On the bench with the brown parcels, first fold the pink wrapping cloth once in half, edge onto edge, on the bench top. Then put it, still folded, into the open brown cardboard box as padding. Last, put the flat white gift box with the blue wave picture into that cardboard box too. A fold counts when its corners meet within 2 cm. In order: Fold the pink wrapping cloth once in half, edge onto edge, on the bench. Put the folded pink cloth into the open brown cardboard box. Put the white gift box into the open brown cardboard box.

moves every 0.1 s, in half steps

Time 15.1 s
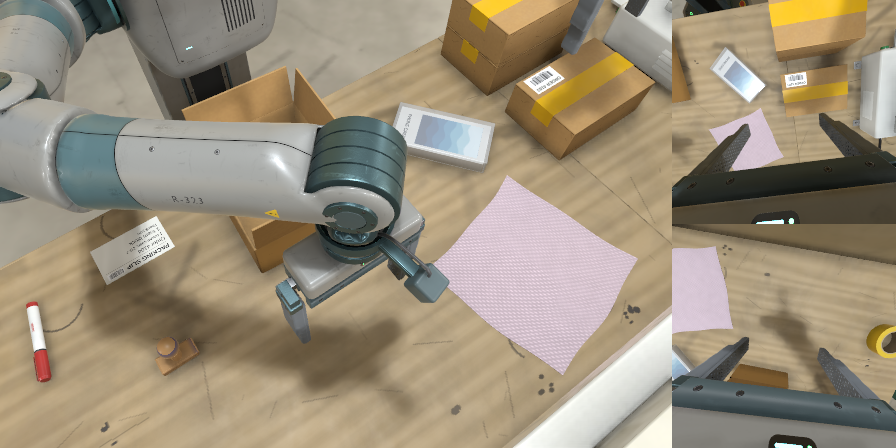C561 R504647308500600500417500444128e422592330 L599633408500600500583500556128e585585490

R496498501 L496498501
R496494501 L496492501
R496480501e506486500 L496480501e500484494
R498462501e506468500 L496462501e500464492
R498444501e507452502 L496444501e500448492
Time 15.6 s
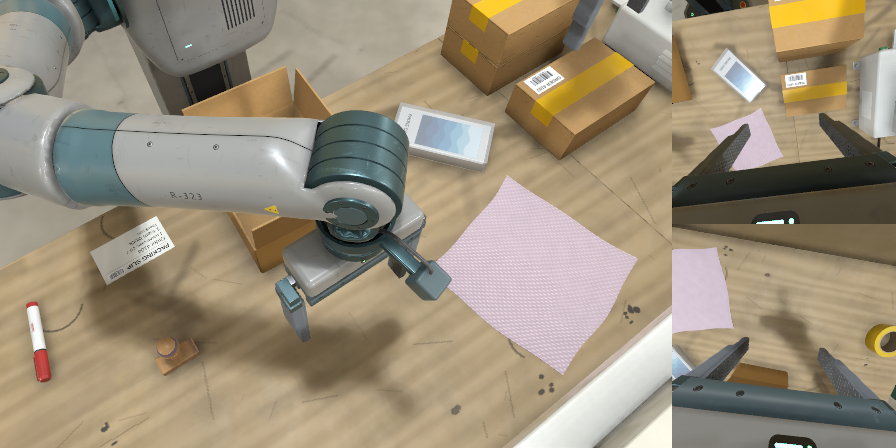C561 R504644307500600500417500444128e422590330 L599630408500600500583500556128e585582490

R496434501e509446503 L496432501e499444490
R496436501e509448502 L496434501e499444490
R496440501e507448502 L498438499e499444490
R496448501e506452500 L498446501e500448492
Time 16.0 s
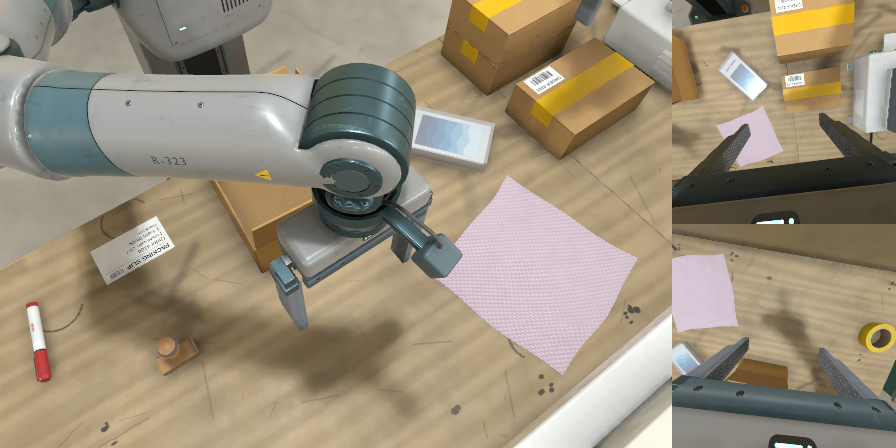C561 R504633308500600500417500444128e422580330 L599619408500600500583500556128e584572490

R496452501e506454500 L498450501e500450494
R496462501e505460496 L496462501e503456495
hold
hold
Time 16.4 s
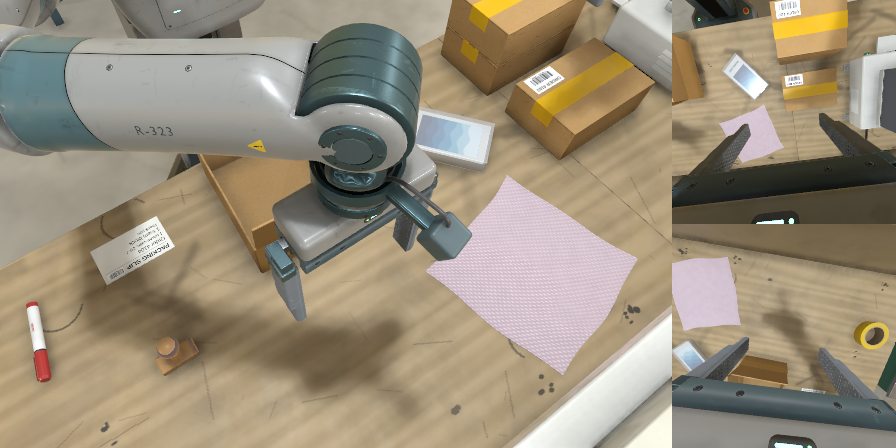C561 R504627308500600500417500444128e422572330 L599613408500600500583500556128e585564490

hold
hold
hold
hold
